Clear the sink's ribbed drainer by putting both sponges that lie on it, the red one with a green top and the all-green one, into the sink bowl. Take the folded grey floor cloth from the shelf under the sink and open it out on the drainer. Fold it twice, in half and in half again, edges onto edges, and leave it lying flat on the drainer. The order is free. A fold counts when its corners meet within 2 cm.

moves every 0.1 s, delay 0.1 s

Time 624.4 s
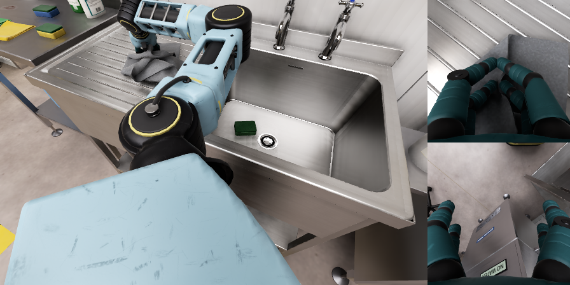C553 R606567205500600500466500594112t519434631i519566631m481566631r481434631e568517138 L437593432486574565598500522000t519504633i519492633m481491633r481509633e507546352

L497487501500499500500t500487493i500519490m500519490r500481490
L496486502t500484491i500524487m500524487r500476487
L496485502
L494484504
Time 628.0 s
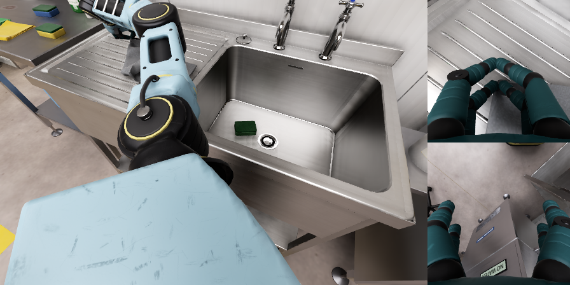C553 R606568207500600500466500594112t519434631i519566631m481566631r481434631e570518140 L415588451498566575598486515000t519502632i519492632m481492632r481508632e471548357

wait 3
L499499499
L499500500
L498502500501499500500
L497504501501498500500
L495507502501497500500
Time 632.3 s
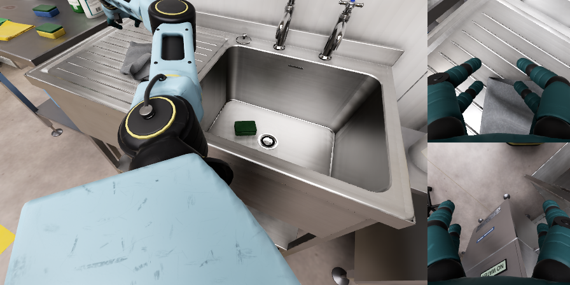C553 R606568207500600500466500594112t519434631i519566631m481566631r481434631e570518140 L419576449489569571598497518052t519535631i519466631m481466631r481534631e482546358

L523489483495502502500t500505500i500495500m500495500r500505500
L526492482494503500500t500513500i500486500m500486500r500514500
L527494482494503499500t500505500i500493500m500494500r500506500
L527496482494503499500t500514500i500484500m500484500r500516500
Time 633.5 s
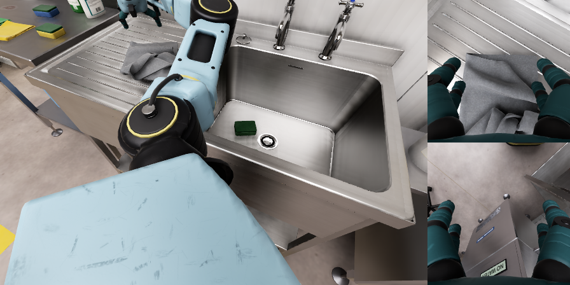C553 R606568207500600500466500594112t519434631i519566631m481566631r481434631e569518140 L436572438492578563599500513099t519558631i519442632m481442631r481558631e498544357

L501502500501497501500t500495501i500505501m500505501r500493501
L504505501501493502500t500495500i500504500m500504500r500495500
L506507503501490502500t500491499i500509499m500509499r500491499
L508508504501487503500t500497499i500509499m500509499r500497499
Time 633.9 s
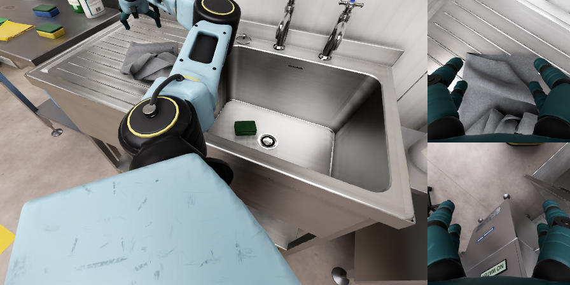C553 R606568207500600500466500594112t519434631i519566631m481566631r481434631e569518140 L437573439488577563598501518088t519552631i519447632m481447632r481551631e501546356

L508510504501486503500t500492500i500510500m500510500r500491500
L508510504502485503500i500504500m500505500r500495500
L508511504502485503500t500489500i500509500m500510500r500489500
L508511505502484503500t500498500i500504500m500504500r500496500
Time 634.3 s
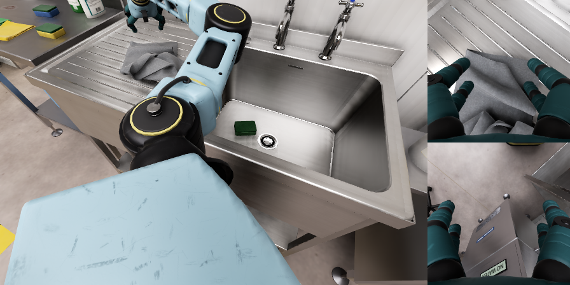C553 R606568207500600500466500594112t519434631i519566631m481566631r481434631e569518140 L439576441475575561594504534070t519543631i519456631m481456631r481544631e506549355

L509511505502484504500t500494500i500511500m500510500r500490500
L509511505501484504500t500491500m500508500r500491500
L509510505502485504500t500497500i500503500m500503500r500497500
L509510505502485503500t500493499i500509499m500510499r500490499
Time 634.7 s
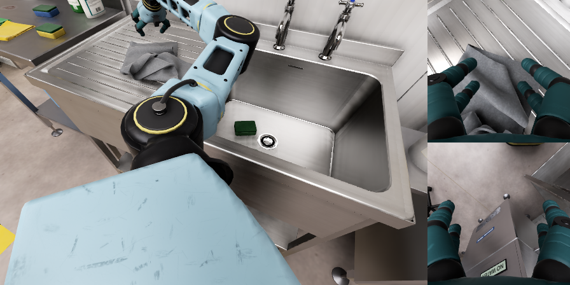C553 R606568207500600500466500594112t519434631i519566631m481566631r481434631e569518140 L442580443462573557587507549054t519535631i519465631m481465631r481535631e510554353

L508511505502485503500t500491500i500510500m500510500r500490500
L507511505501486503500t500488500i500512500m500512500r500488500
L506512504501488503500t500497500i500502500m500502500r500498500
L504512503t500495499i500509498m500509498r500492498
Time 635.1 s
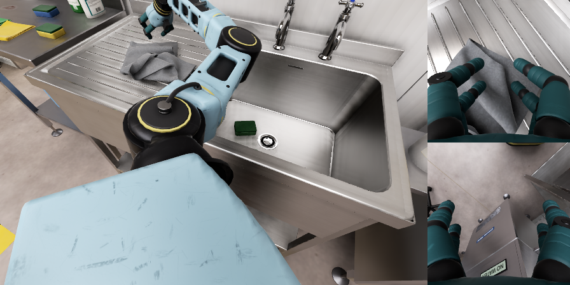C553 R605567204500600500466500594112t519434631i519566631m481566631r481434631e568517137 L445582442452571551578508562034t519525631i519475631m481475631r481525631e511557350

L503513502t500496500i500504500m500504500r500496500
L502513501t500496500i500507499m500506499r500494499
L501512501500499500500t500498501i500501501m500500501r500499501
L501509501t500496499i500506499m500506499r500495499
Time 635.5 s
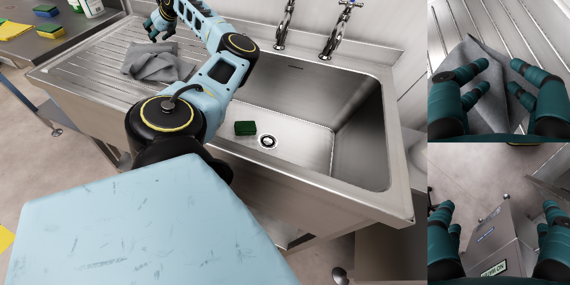C553 R608566207500600500465500594112t519434631i519566631m481566631r481434631e571516140 L446586445449570550575509565025t519522631i519480631m481480631r481520630e512559352

L500507500t500499500i500499500m500499500r500501500
Li500498500r500502500
Lm500497501r500503501
hold
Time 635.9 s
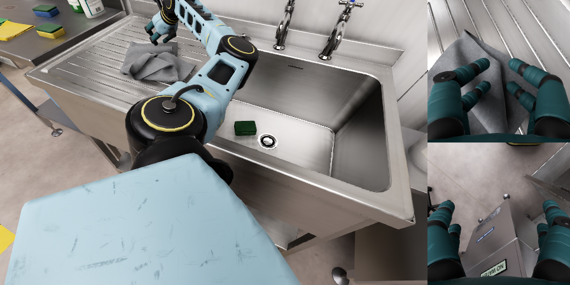C554 R606568204500600500466500594112t519434631i519566631m481566631r481434631e569518137 L445589442449570549575509565025t519521631i519479631m481479631r481521631e510561349

hold
L500500499
L500501499
L500503499
L500504499
L500504499
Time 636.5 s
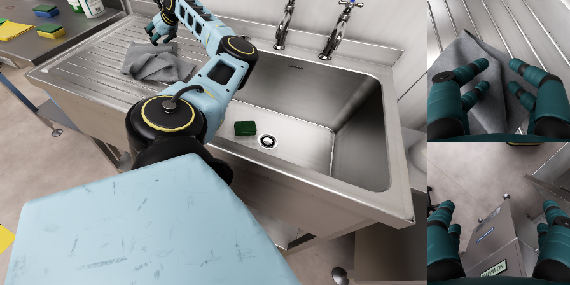C553 R605567204500600500466500594112t519434631i519566631m481566631r481434631e568517137 L446589444449570550576509565025t519521631i519479631m481479631r481522631e510561350

L500504499
L499504499
L499505499
L500505499
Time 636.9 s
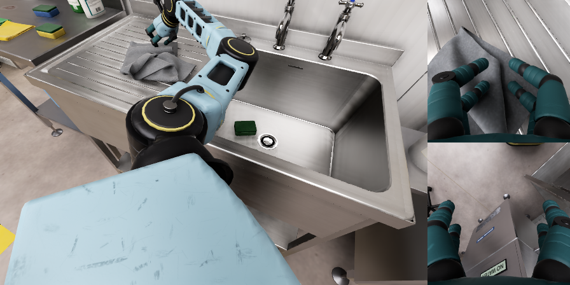C553 R608566207500600500465500594112t519434631i519566631m481566631r481434631e571516140 L446591445449570549575509565025t519521631i519479631m481479631r481522631e511561352

L500505499
hold
hold
hold
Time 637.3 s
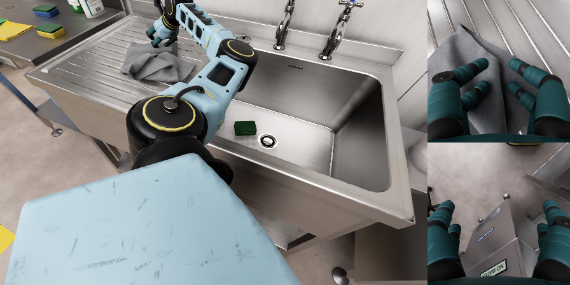C553 R605567204500600500466500594112t519434631i519566631m481566631r481434631e568517137 L446592444449570550576509565025t519521631i519479631m481479631r481522631e510562350

hold
L497500496
L496500494t500496500i500504500m500506499r500495500
L496500494m500506500
L497499496t500495500i500504500m500505500r500495500
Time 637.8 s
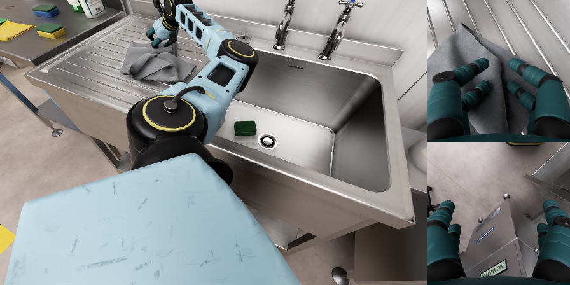C553 R605567204500600500466500594112t519434631i519566631m481566631r481434631e568517137 L445593443449570550576509565020t519518631i519482631m481482631r481518631e511562349

Lt500495500i500504500m500505500r500495500
Lt500496500i500504500m500505500r500495500
Lt500495500i500504500m500505500r500495500
Lt500495500i500504500m500505500r500495500
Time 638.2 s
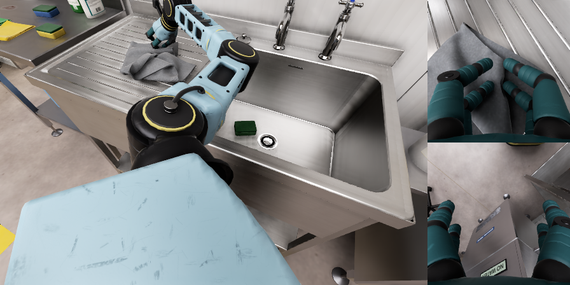C553 R605567204500600500466500594112t519434631i519566631m481566631r481434631e568517138 L445593442449570550576509565010t519512631i519486631m481487631r481513631e511562349

Lt500495500i500504500m500505500r500495500
Lt500495500i500504500m500506500r500495500
Lt500495500i500504500m500506499r500495500
L499499499t500495500i500504500m500507499r500494499
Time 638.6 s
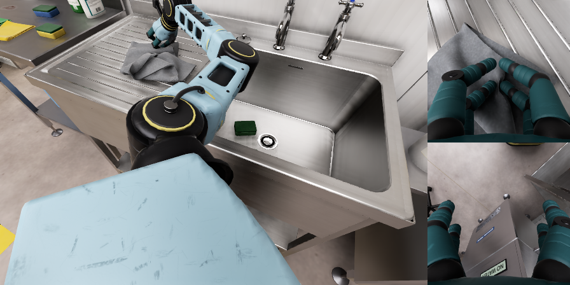C553 R605567204500600500466500594112t519434631i519566631m481566631r481434631e568517138 L445593442449570550576509565000t519506631i519490631m481490632r481510632e511562349

L499497499t500495500i500504500m500508499r500493499
L498495499t500495500i500505500m500503499r500493499
L498491498i500506500m500503498r500497499
L497487497501500499500i500507499
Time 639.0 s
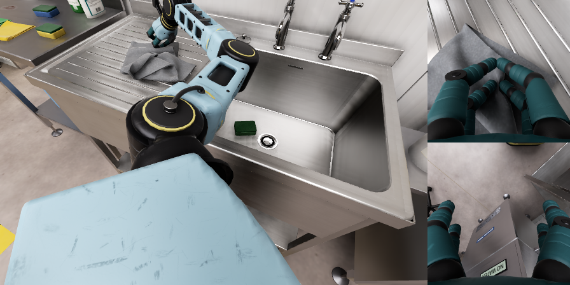C553 R605567204500600500466500594112t519434631i519566631m481566631r481434631e568517138 L445592442449570550576509565000t519503632i519491632m481489633r481508633e511562350

L496484496i500508499
L496481495t500495497i500507497m500508497r500493497
L494480493501500499500t500490495i500513493m500514494r500487494
L492479492501500498500t500486492i500519489m500521490r500480490
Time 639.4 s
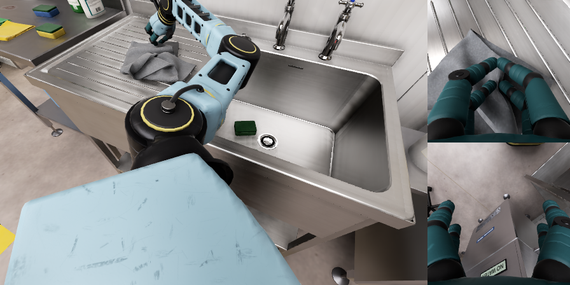C554 R606568204500600500466500594112t519434631i519566631m481566631r481434631e569517137 L443587440450571550575508565000t519503632i519492633m481490632r481508632e511560349

L489479489502500497500t500484492i500523487m500524488r500477488
L487478487502500496500t500484492r500477488
L487479486503500496500t500485492
L487479486503500496500
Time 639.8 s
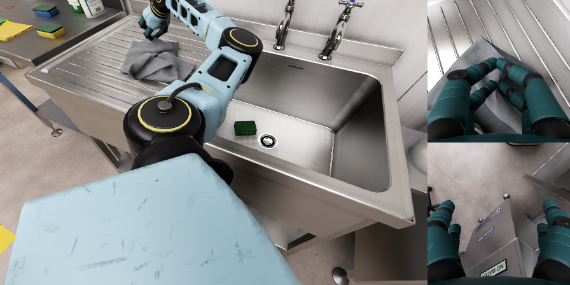C553 R608566207500600500465500594112t519434631i519566631m481566631r481434631e571516140 L441580440452571551575504565000t519502632i519492632m481490632r481508632e513555352

L489483488502500496500
L491487491
hold
hold
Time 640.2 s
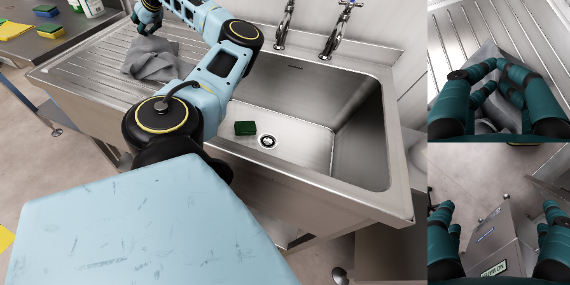C553 R605567204500600500466500594112t519434631i519566631m481566631r481434631e568517138 L438576435455572553576500565000t519502632i519492632m481490632r481508632e512552350

hold
L499499498
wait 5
L498500497501500499500
L495501495502500497500
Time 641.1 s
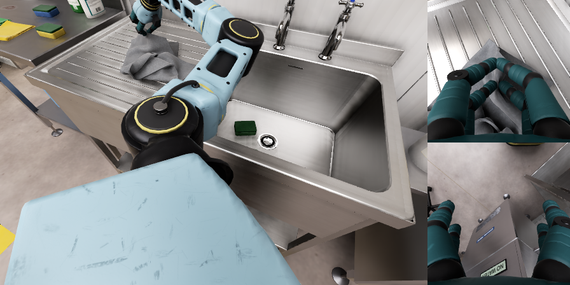C553 R606568207500600500466500594112t519434631i519566631m481566631r481434631e569518140 L437577437455572553576500565000t519502632i519492632m481490632r481508632e511554353

L491503491504501495500
L488505487505502493500
L485508484506502491500m500523488
L484510483506503491500
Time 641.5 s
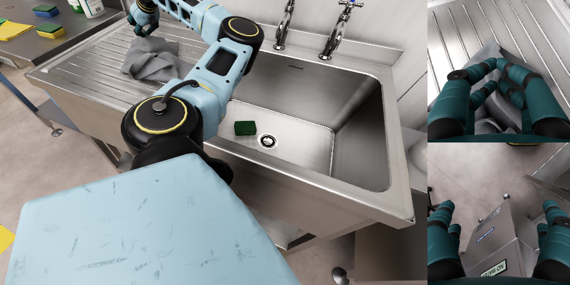C553 R608566207500600500465500594112t519434631i519566631m481566631r481434631e571516140 L435577434459572556576493564000t519502632i519492632m481491632r481508632e512550352

L484511484506503491500
L485512485505503492500
L486513486504502492500
L487513486504502493500
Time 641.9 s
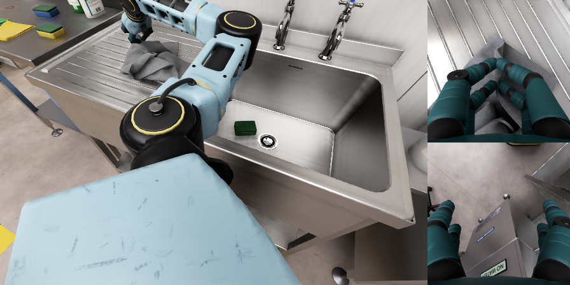C553 R606568207500600500466500594112t519434631i519566631m481566631r481434631e569518140 L430582430468572562577482561000t519502632i519492632m481491632r481508632e510550353

L488513488503502495500
L489513489502501496500
L491512490501501498500m500523488
L493511491
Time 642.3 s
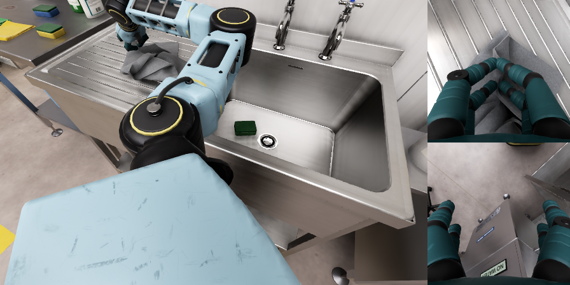C553 R606568207500600500466500594112t519434631i519566631m481566631r481434631e569518140 L427587427473572564577476559000t519502632i519492632m481491632r481508632e507549354

L495509493
L496506495
L497503497
hold
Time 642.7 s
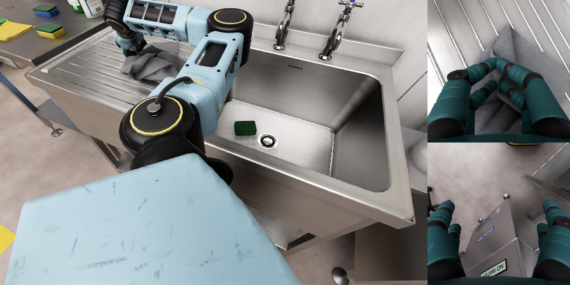C553 R606568207500600500466500594112t519434631i519566631m481566631r481434631e569518140 L425590425474572565577475558000t519502632i519492632m481491632r481508632e507550354

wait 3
Lt500489494i500519490m500519490r500480490
Lt500502497i500505495m500506495r500494495
Lt500515499i500491498m500492498r500508498
Lt500517500i500487499m500489499r500513499
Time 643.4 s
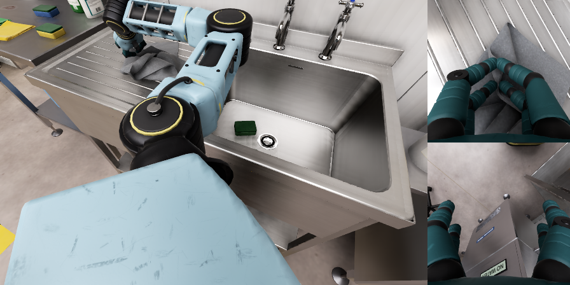C553 R606568207500600500466500594112t519434631i519566631m481566631r481434631e569518140 L425590425474572565577476559000t519505631i519492631m481490631r481509631e507550355

Lm500488500r500514500
Lm500493501r500508501
Lr500503500
hold
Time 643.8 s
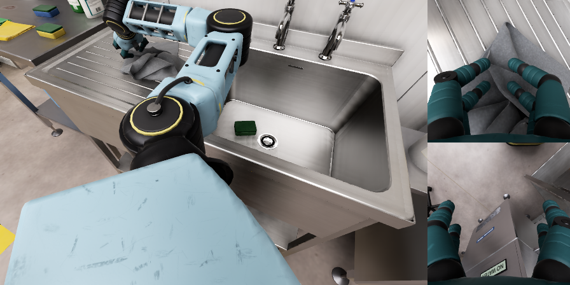C553 R606568207500600500466500594112t519434631i519566631m481566631r481434631e569518140 L425590425474572565577475559024t519521631i519480631m481479631r481521631e507550355

L499498499
L499495499
L499490499
L500484498
L500479499
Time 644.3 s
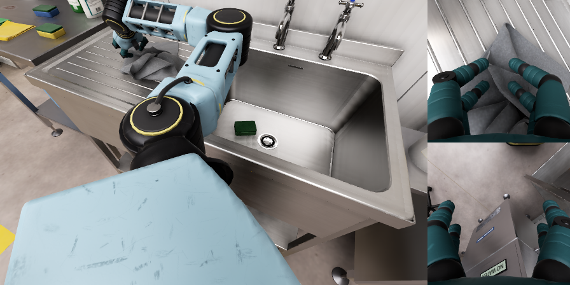C553 R606568207500600500466500594112t519434631i519566631m481566631r481434631e569518140 L425589425474572564577476559025t519521631i519479631m481478631r481521631e507549355

L501475500t500501500i500499500
L503476503499502501500t500505500i500495500m500496500r500504500
L506479505498506503500t500502500i500499500m500499500r500501500
L509483508496509505500t500508500i500491500m500491500r500509500
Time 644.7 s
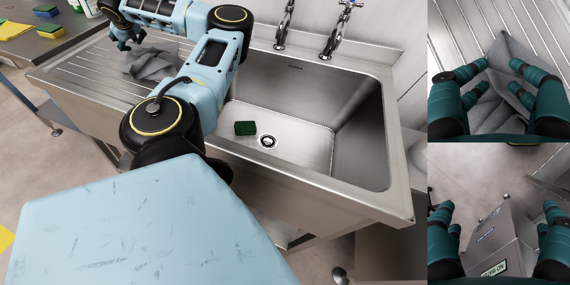C553 R606568207500600500466500594112t519434631i519566631m481566631r481434631e569518140 L425582426474572564578476558030t519523631i519477631m481477631r481523631e507548355

L511487510496512506500t500504500i500496500m500496500r500504500
L513489512495513507500t500511500i500488500m500488500r500512500
L515492513495514507500t500505500i500495500m500495500r500505500
L516492514495515507500t500510499i500489500m500489499r500511500
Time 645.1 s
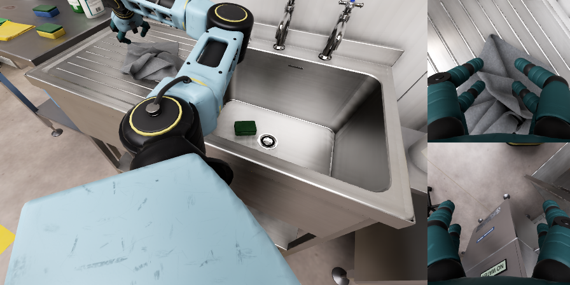C553 R606568207500600500466500594112t519434631i519566631m481566631r481434631e569518140 L429578429477574564586484549046t519532632i519469631m481469632r481531631e506548355

L516493514495515507500t500505500i500495500m500496500r500504500
L515493514496514507500t500511500i500488500m500489500r500512500
L515493513496514507500t500511500i500488500m500488500r500512500
L513493511497512506500
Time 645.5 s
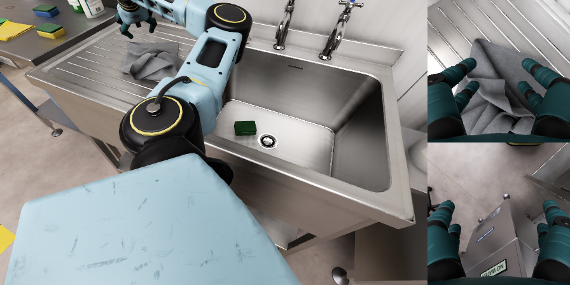C553 R606568207500600500466500594112t519434631i519566631m481566631r481434631e569518140 L434576434481576563593494536066t519542631i519460631m481460632r481540631e505548355

L509495508497509504500
L505496505
L503498502499503501500m500499500
L501498500
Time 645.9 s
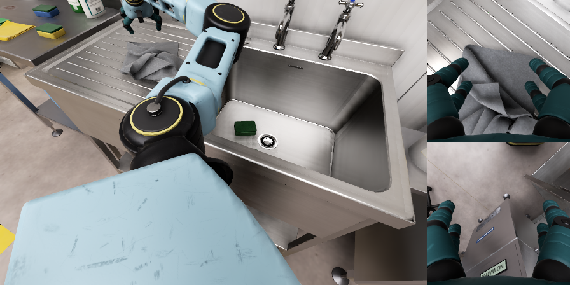C553 R606568207500600500466500594112t519434631i519566631m481566631r481434631e569518140 L437574437483577562596499527079t519548631i519452631m481452631r481548631e504548355

hold
hold
hold
L499501498t500499500i500501500r500499500
L499502498501501500500t500496500i500507500m500506500r500494500
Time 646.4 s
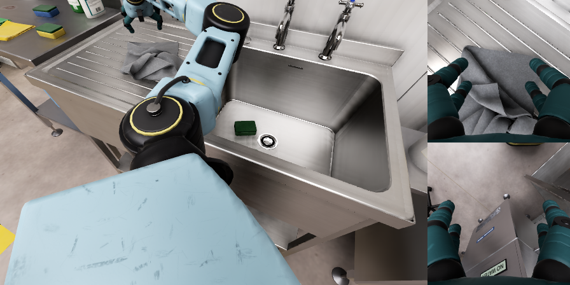C553 R606568207500600500466500594112t519434631i519566631m481566631r481434631e569518140 L438574437484577562597500526079t519548631i519452631m481452631r481548631e504548355

L499505498t500495500i500505500m500504500r500496500
L498508498502503499500t500490500i500510500m500509500r500490500
L498511497502503498500t500497500i500504500m500504500r500496500
L497512497502504498500t500493500i500511500m500511500r500489500
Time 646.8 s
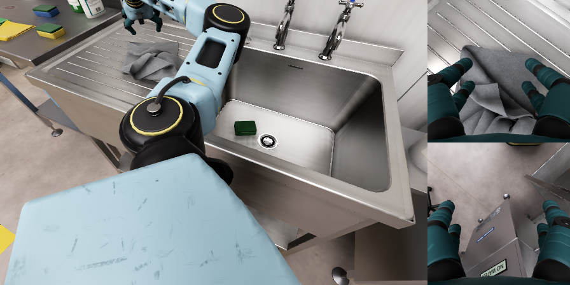C553 R606568207500600500466500594112t519434631i519566631m481566631r481434631e569518140 L438577437486576563597499524063t519540631i519460631m481459631r481540631e504548355

L498512497502504498500t500491500i500505500
L498513497502504499500t500488500i500510500m500512500r500488500
L498513497502504499500t500488500i500511500m500512500r500489500
L498513497502504499500t500497499i500508499m500506499r500494499
